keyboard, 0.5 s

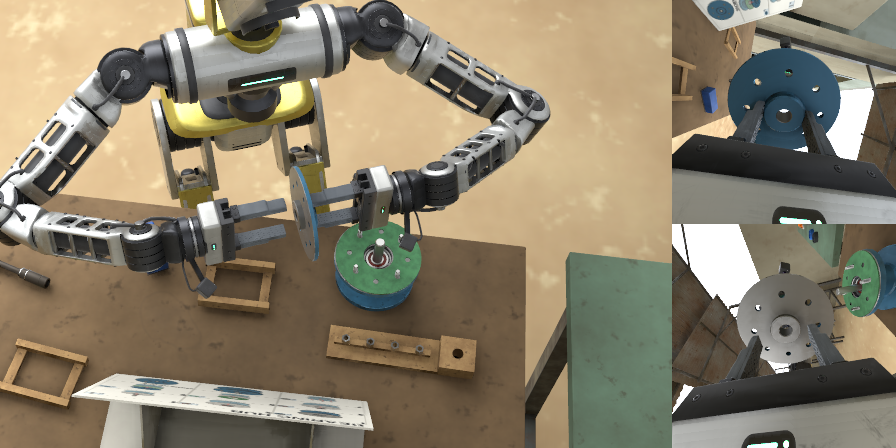R -12 1407 894, 96 0 28, 0 100 0, 65. L 43 1409 912, -96 1 -28, -1 -100 0, 53. Base. Camera 2466, 5 84 53, 100 -6 0

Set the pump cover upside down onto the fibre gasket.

R> a36 s12 L> x10
